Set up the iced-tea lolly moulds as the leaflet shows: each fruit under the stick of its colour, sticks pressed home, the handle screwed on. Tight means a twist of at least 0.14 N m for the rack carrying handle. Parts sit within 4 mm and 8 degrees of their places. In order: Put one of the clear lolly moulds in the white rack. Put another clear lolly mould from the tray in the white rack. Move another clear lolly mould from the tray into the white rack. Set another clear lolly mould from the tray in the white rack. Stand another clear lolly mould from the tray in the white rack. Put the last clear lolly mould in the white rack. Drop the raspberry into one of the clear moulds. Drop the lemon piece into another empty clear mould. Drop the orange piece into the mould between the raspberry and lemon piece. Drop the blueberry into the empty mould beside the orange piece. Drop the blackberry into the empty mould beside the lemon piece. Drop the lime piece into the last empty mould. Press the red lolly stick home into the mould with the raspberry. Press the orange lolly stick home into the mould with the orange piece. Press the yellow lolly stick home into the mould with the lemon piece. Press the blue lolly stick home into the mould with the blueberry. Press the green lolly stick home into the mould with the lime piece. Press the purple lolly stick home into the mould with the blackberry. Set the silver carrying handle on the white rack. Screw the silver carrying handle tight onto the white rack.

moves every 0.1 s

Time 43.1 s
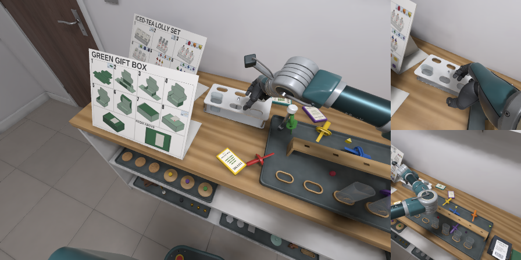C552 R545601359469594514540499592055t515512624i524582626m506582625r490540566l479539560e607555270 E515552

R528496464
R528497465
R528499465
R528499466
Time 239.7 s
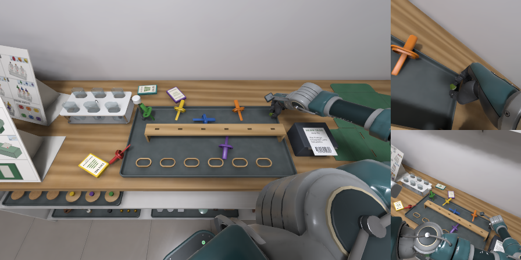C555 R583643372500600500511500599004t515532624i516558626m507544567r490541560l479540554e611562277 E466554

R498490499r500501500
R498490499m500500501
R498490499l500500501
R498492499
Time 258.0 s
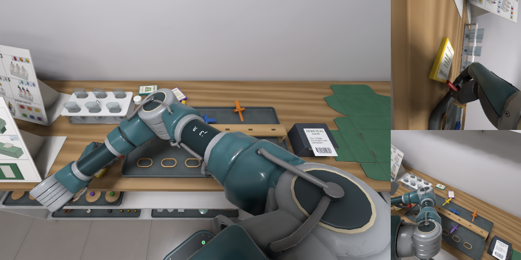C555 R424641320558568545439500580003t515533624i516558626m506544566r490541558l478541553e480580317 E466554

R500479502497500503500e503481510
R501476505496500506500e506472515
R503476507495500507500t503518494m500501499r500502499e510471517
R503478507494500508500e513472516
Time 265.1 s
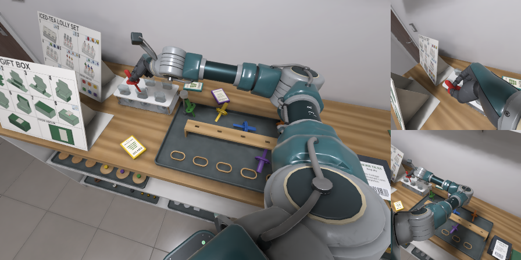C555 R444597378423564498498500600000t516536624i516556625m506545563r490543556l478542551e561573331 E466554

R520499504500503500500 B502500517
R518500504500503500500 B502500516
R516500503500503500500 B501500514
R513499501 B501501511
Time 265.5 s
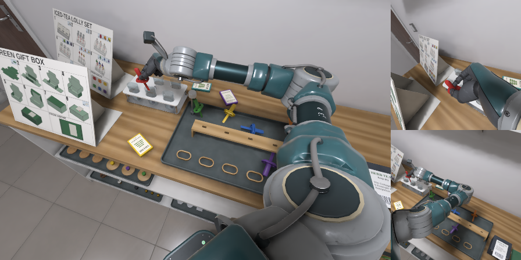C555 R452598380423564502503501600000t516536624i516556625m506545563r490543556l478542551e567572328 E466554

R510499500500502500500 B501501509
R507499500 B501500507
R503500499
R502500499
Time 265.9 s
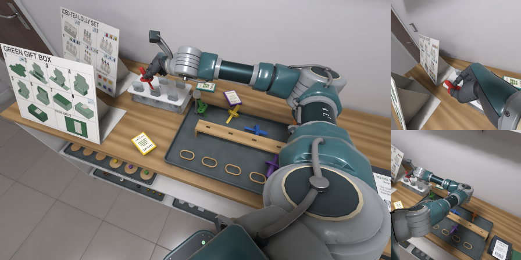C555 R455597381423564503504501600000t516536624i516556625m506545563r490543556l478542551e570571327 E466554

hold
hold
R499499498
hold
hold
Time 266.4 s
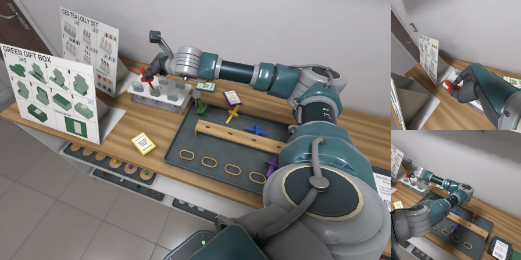C555 R455598381423564503504501600000t516536624i516556625m506545563r490543556l478542551e570571327 E466554

R498500506500500502500
R496501514500500503500
R493502523501500505500
R491501529501501506500
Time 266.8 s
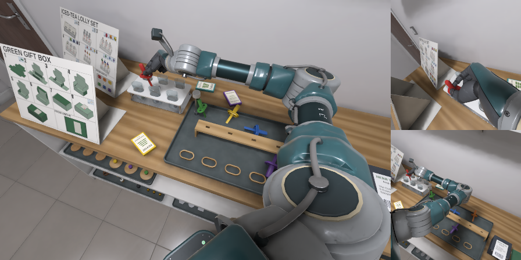C555 R453598388420560503504501600000t516536624i516556625m506545563r490543556l478542551e567572328 E466554

R490501531501501507500
R490501529501501507500
R491502528501501507500
R491501529501501507500
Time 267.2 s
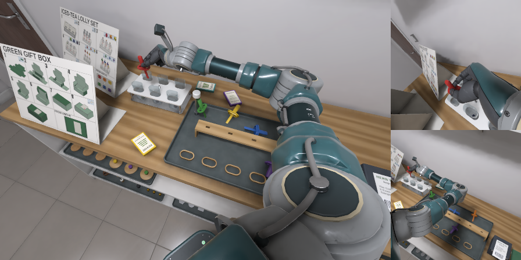C555 R449599401414552504505500600000t516536624i516556625m506545563r490543556l478542551e561575330 E466554

R491501531501501507500
R491503531501501507500
R491506530500500505500
R491508527500500502500
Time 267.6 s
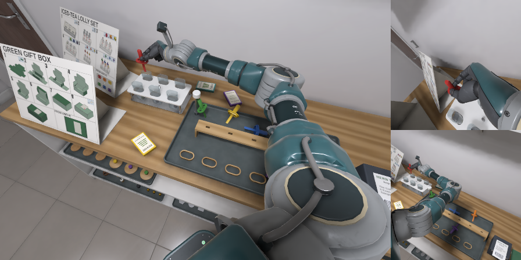C555 R445601415411545504505501600000t516536624i516556625m506545563r490543556l478542551e551575333 E466554

R493505522
R495503514
R498502507
R499504500
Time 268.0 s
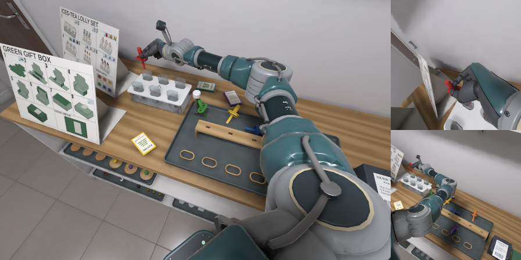C555 R444603421411544505505500600000t516536624i516556625m506545563r490543556l478542551e544573336 E466554

R501507497
R501509496
R500511497
R500512497
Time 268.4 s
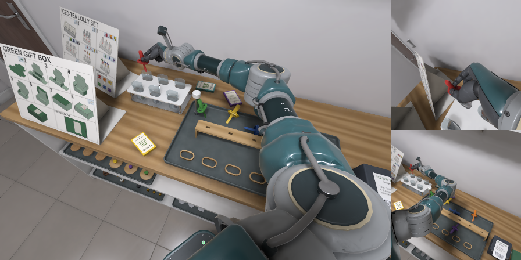C555 R444607421411545505505500600000t516536624i516556625m506545563r490543556l478542551e544574335 E466554

R500512497e496501500
R499510497e496501500
R499507497e496501500
R499505496e497502500
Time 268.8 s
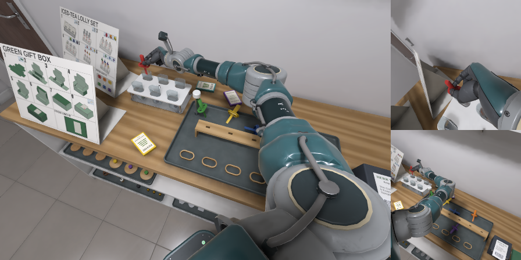C555 R444611421411544505505500600000t516536624i516556625m506545563r490543556l478542551e542575335 E466554

Re498501500
hold
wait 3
R499500496
R500502496
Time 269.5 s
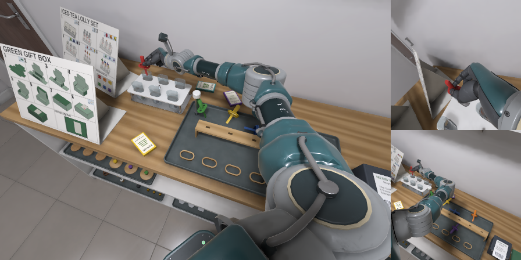C555 R444612421411545505505500600000t516536624i516556625m506545563r490543556l478542551e542576335 E466554

R500504495
R500505495
R500505495
R500506496
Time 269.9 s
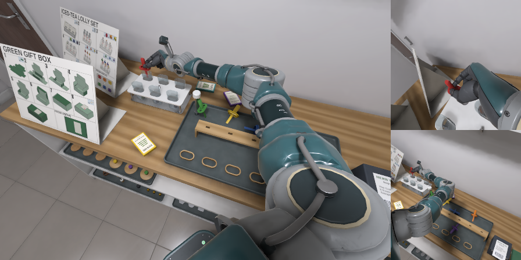C555 R444615421411545505505500600000t516536624i516556625m506545563r490543556l478542551e542577335 E466554

R499506496
R499506495
R499504495
R499502495
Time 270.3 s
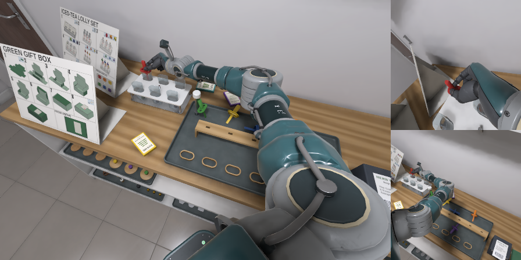C555 R444618420411545505505500600000t516536624i516556625m506545563r490543556l478542551e541577335 E466554

hold
hold
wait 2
R500499496
R500500497
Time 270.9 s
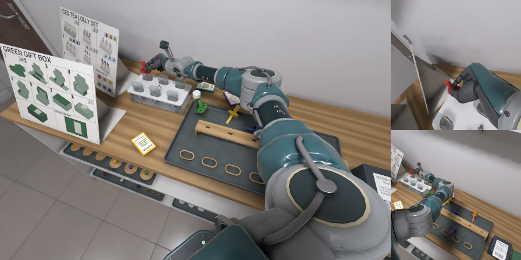C555 R444618420411545505505500600000t516536624i516556625m506545563r490543556l478542551e541578335 E466554

R500501497
R500501496
R500501496e499497501
R500501496e499497501
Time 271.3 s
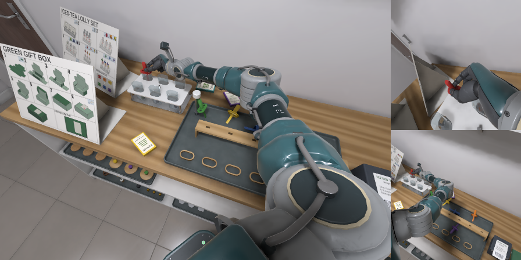C555 R444619421411545505505500600000t516536624i516556625m506545563r490543556l478542551e540577335 E466554

R500500496
R500501495
hold
R500500495
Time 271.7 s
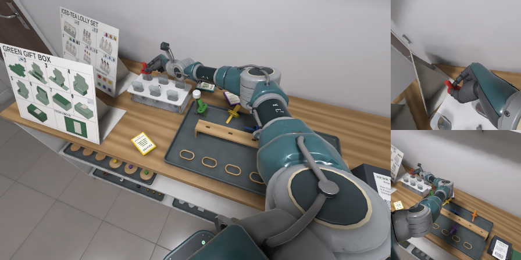C555 R444620421411544505505500600000t516536624i516556625m506545563r490543556l478542551e540576335 E466554

R499500495
hold
hold
hold
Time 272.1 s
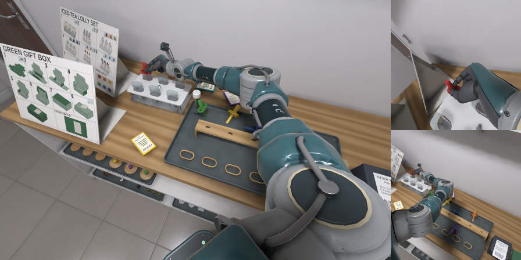C555 R444620421411544505505500600000t516536624i516556625m506545563r490543556l478542551e540576335 E466554

R499500496
R499501496
R499502495
hold
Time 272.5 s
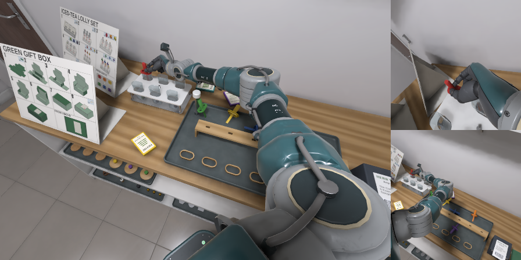C555 R444620421410544505505500600000t516536624i516556625m506545563r490543556l478542551e540577335 E466554

R499502495
hold
R500503496
hold
hold
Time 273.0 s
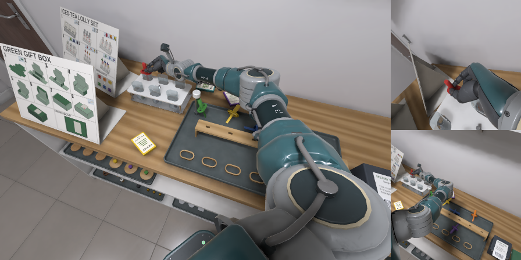C555 R444620421410544505506500600000t517536624i516556625m506545563r490543556l478542551e540577335 E466554

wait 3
R500503496
R499504496
R499504496
R500504496
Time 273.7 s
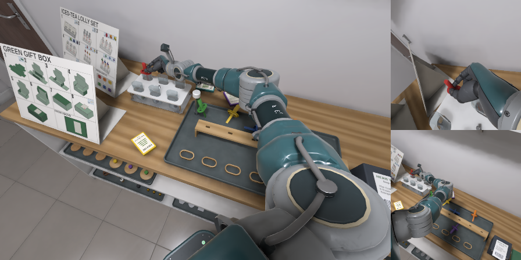C555 R444620421410544505506500600000t518536624i516556625m506545563r490543556l478542551e539578335 E466554

R500505496
hold
hold
Rt498516494i503485494
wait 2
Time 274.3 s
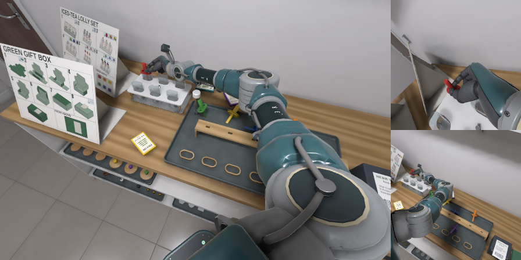C555 R444621421410544505506500600000t518536624i517556625m506545563r490543556l478542551e539579335 E466554

R499503497
R499501497
R499500496
R499498496
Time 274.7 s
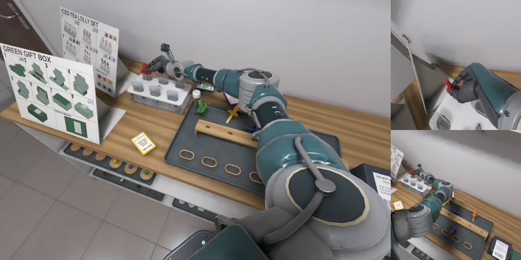C555 R444621421410544505505500600000t518536624i518556625m506545563r490543556l478542551e539579335 E466554

R498496496
R498495496
R499494496e501500500
hold
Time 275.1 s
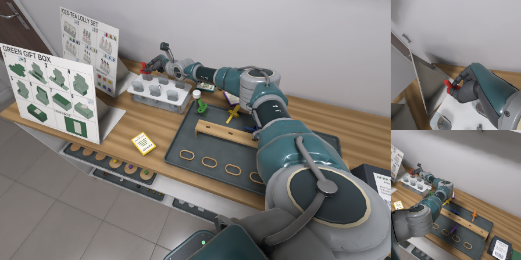C555 R444620421411545505505501600000t517536624i517556625m506545563r490543556l478542551e540577335 E466554

hold
hold
R499497496
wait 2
R499499495501501500500
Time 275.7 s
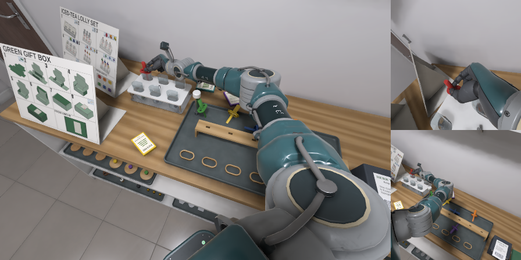C555 R444619421411545505505500600000t517536624i517556625m506545563r490543556l478542551e540578335 E466554

R499500494
R500501493500502500500
R501501494500503500500
R501501496500503500500
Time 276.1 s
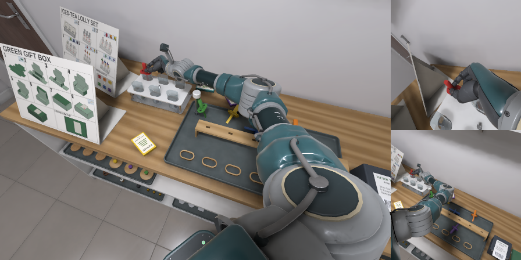C555 R444620420411545507508500600000t516536624i517556625m506545563r490543556l478542551e541583333 E466554

R499501497
R499501497501501500500
hold
R500501497500501500500
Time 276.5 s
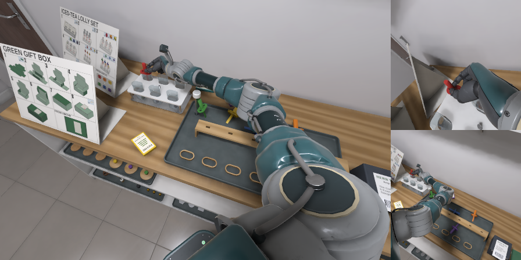C555 R444620420411544509510500600000t517536624i517556625m506545563r490543556l478542551e541586332 E466554

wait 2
Rt499511496i501488495
Rt500504499i500496499
Rt500499500i500501500
Rt500499500
